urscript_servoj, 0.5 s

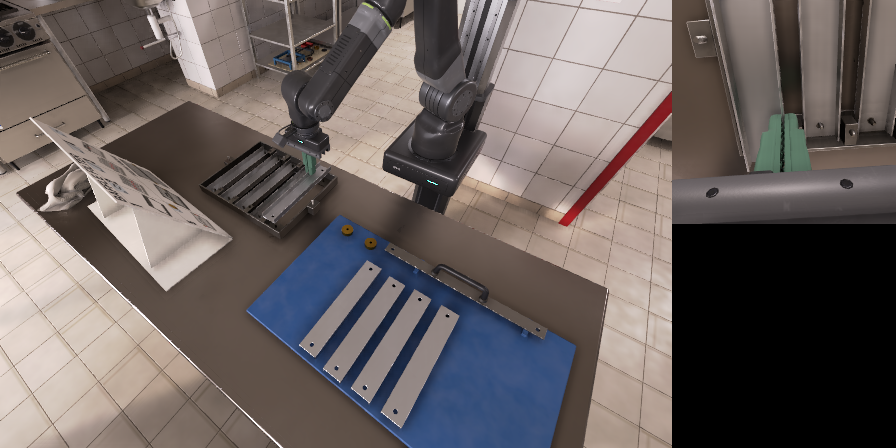R joints 22 33 99 0 48 -22, 431 -221 945, 0 0 -100, 0 -100 0, 1. Torso joints 480. Base. Camera 923 223 1510, -51 -37 -78, -57 82 -2
servoj([0.3886, 0.5756, 1.7311, 0.0056, 0.8308, -0.3875])
rq_move(252)
set_torso([0.480])
set_base([0.000, 0.000, 0.0000])

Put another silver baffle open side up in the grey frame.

servoj([0.3908, 0.6593, 1.7611, 0.0083, 0.7168, -0.3919])
rq_move(255)
set_base([0.000, 0.000, -0.0004])
